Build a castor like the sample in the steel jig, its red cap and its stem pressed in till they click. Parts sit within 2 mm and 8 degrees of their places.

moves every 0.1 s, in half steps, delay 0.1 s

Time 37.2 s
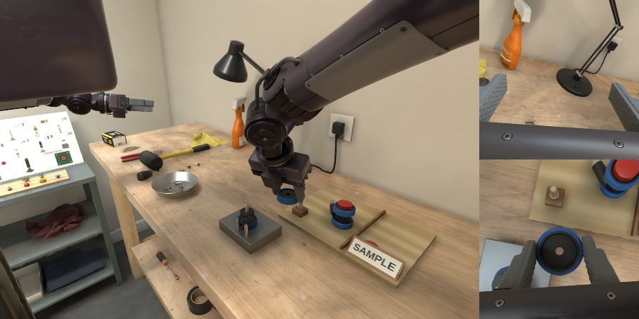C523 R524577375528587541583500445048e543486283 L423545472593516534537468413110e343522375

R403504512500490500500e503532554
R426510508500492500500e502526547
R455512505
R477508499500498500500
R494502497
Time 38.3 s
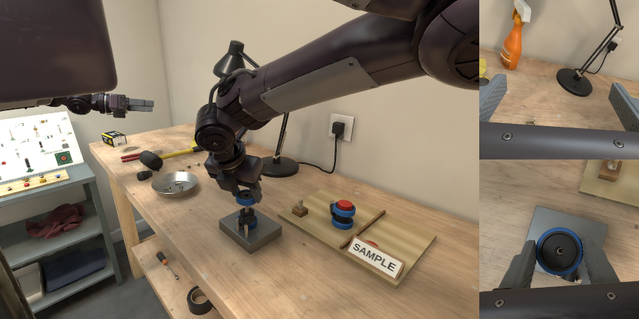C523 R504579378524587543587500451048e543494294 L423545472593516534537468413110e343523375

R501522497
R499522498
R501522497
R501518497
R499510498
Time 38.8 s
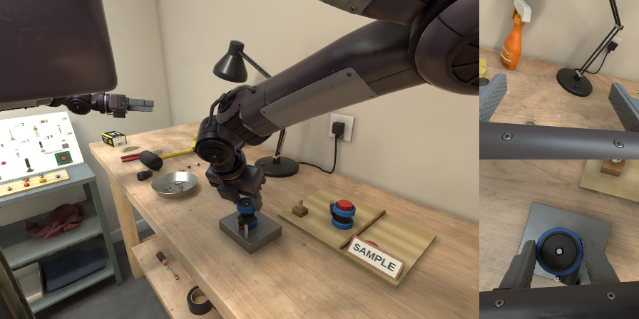C523 R504585378525587543587500451048e543495296 L423545472593516534537468413110e343523375

hold
R498500497
hold
hold
R501500497500500500514
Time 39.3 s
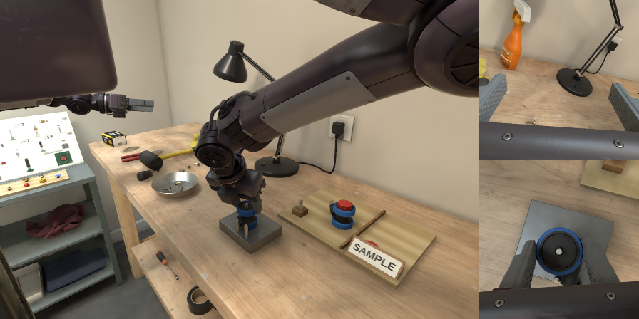C523 R504587378524587543587500451048e543496296 L423545472593516534537468413110e343523375

hold
hold
hold
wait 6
R498498497
hold
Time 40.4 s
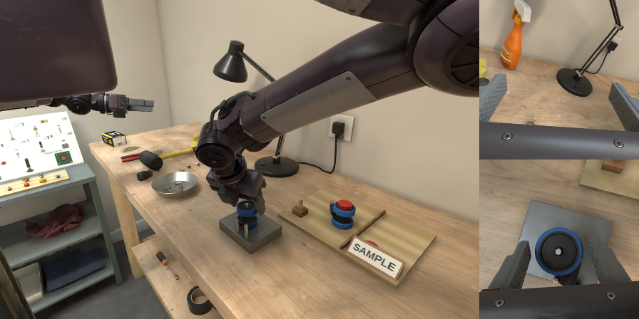C523 R504587378524587543587500451062e543496296 L423545472593516534537468413110e343523375

hold
hold
R501482497
R506466494500502500481
R530464488498504501500
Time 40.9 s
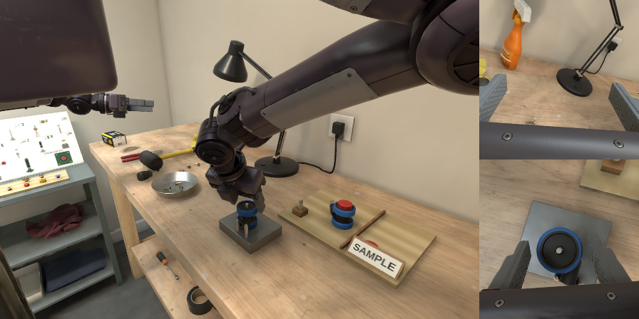C523 R504584378524587543587500451062e543495295 L423545472593516534537468413110e343523375

R556472482497508502500
R582484474497512502500
R596496471495514503500
R600504470494514506500
R602510469494516506500
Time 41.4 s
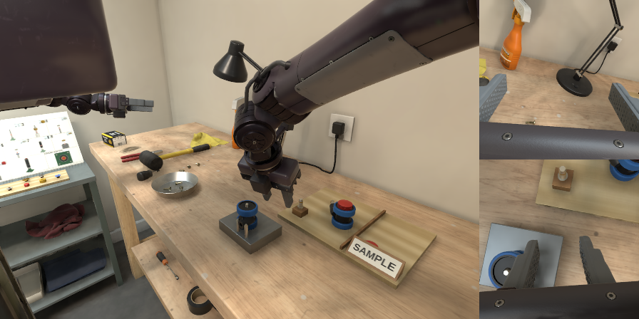C523 R524579372526589537582500442043e543488284 L423545472593516534537468413110e343523375

R602512469493518504500
R599516469493518504500e500482488
R598518470494516506500
R596520471494516506500
R593524473496514505500
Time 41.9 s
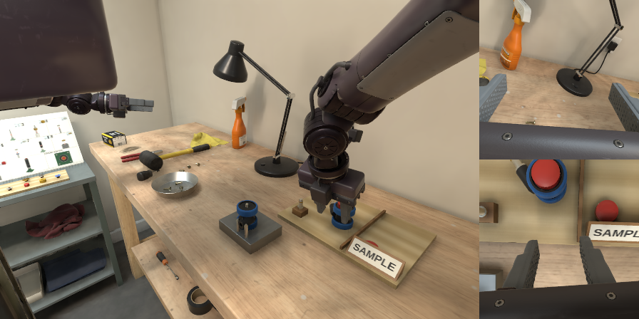C523 R552584364526593527572500430043e543483278 L423545472593516534537468413110e343522375

R585526475498512504500
R561524481497508502500
R538520490498504501500
R518510495
hold
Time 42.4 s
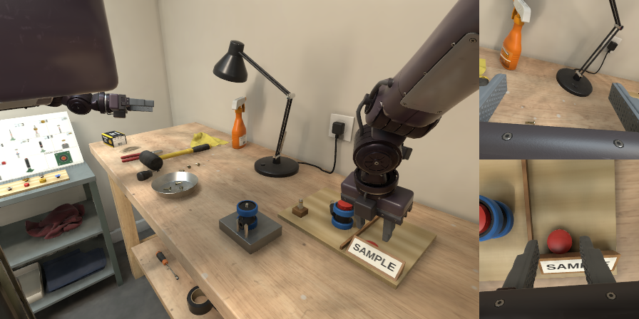C523 R570591359525594522565501424043e543484280 L423545472593516534538468413110e343522375

hold
hold
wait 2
R498498501
R498498501
hold
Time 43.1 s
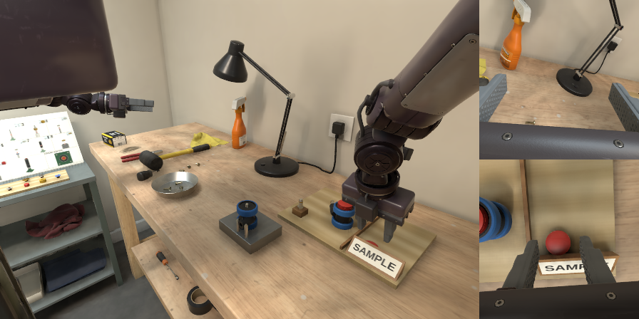C523 R570591359525594523566500425043e543484280 L423545472593516534537468413110e343522374

hold
R501518502
R500536504
R500540504
R501536502
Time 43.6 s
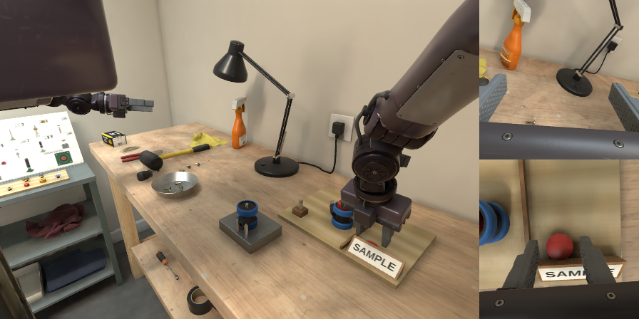C523 R570596360525594522566500425043e543486283 L423545472593516534538468413110e343522374

R502522499
R499510498
hold
hold
R499498498500500500460
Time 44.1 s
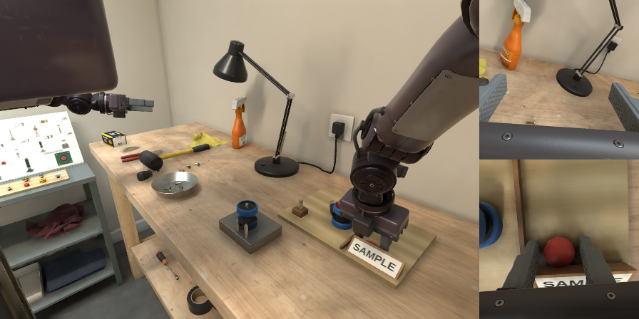C523 R571600361525594523566500425043e543489285 L423545472593516534537468413110e343522374

R500498500500500500460
R498500501500500500460
hold
hold
R499498498500500500466
hold
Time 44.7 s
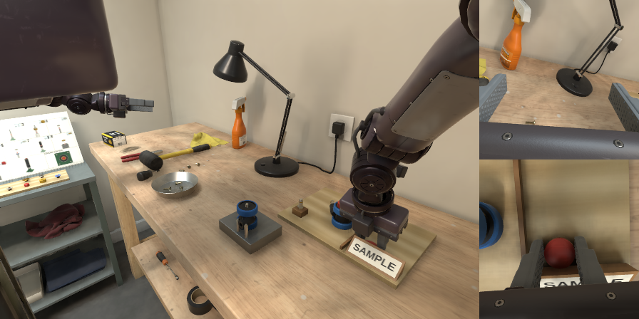C523 R571601361525594522566500425032e543489285 L423545472593516534537468413110e343522374

R499498498
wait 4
R500480500
R502462503
R495450507
R480448509500498500500e504476491
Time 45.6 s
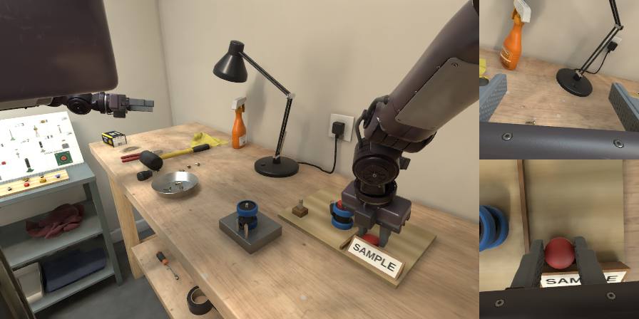C523 R571595361525594522566500425032e543487284 L423545472593516534537468413110e343522374

R455450514499492498500
R427458521500490500500
R412464523500488500500
R407470523500486500500
R404476522500484500500
